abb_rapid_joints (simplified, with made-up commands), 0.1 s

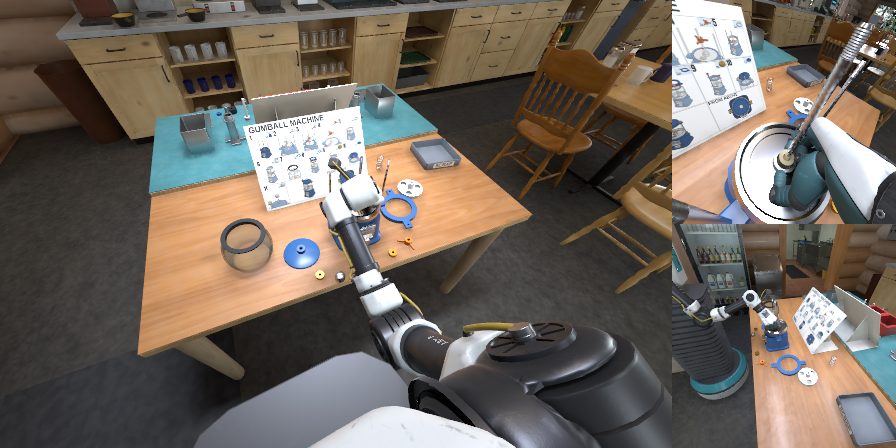R joints 22 6 92 -22 -79 73, 562 -340 136, 34 14 -93, 37 -93 0, 17, tips 17 24 107, 17 67 108, 6 44 68, -10 40 60, -21 39 55. Torso joints 335. Base. Head -25 48. Camera 84 -37 711, 57 -28 -77, -42 -91 2
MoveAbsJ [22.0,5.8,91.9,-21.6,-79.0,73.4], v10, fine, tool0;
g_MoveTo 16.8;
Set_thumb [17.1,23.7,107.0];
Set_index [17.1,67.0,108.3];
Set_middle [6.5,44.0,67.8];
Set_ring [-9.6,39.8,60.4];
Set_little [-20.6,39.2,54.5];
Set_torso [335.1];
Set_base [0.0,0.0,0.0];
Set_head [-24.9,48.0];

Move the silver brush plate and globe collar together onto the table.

MoveAbsJ [22.8,6.0,93.6,-21.3,-81.2,72.5], v80, fine, tool0;
g_MoveTo 2.3;
Set_thumb [17.1,27.7,105.0];
Set_index [18.1,59.0,105.3];
Set_middle [6.5,44.0,65.6];
Set_ring [-9.7,40.8,57.3];
Set_little [-20.5,39.2,53.0];
Set_base [0.1,-0.2,0.0];
Set_head [-24.8,48.1];
